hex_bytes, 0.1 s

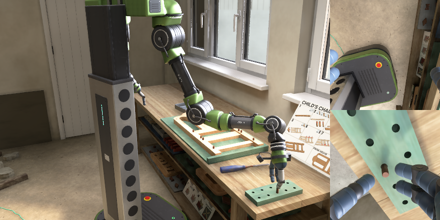R 439 711 1126, 5 100 8, 2 -8 100, 24, tips 0 -21 146, 12 20 147, -12 20 146. L -229 659 2079, -1 100 0, 95 1 31, 111, tips 0 65 146, 12 -63 147, -12 -63 147. Base. Camera 774, -1 32 95, 100 3 0

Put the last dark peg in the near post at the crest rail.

8097F982C800800800CF08008008008008008008008008008008008008008008001EB800800800800800800800800800800800800
